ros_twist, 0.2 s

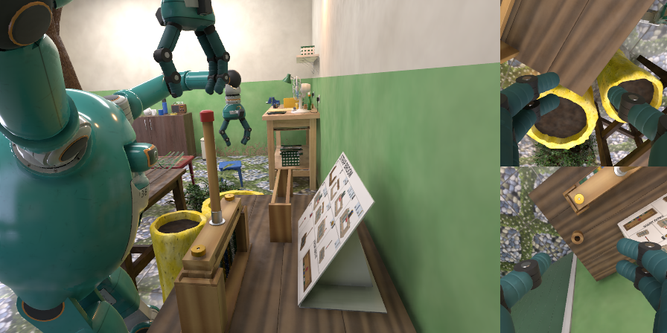R 309 -310 504, 0 0 -100, 79 62 0, 62, tips 0 -40 146, 12 39 147, -12 39 147. L 465 304 283, 0 -1 -100, -99 -16 0, 45, tips 0 32 145, 12 -31 147, -12 -31 147. Base. Camera 290 -819 504, 19 94 -28, 98 -21 -6

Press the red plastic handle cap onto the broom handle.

finished: true
